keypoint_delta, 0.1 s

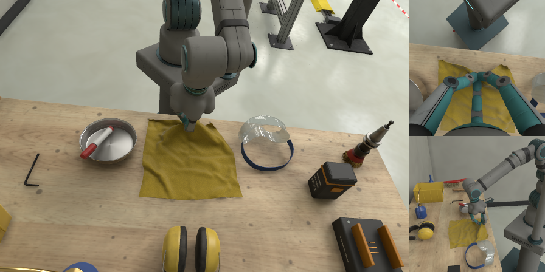R 38 594 530, -2 97 26, 91 13 -39, 0, tips 0 -7 179, 9 5 180, -9 6 179. Camera 654, 12 78 62, 99 -15 0

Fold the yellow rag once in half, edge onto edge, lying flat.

R500499497476495513525502491t500525482i468482473m531481474
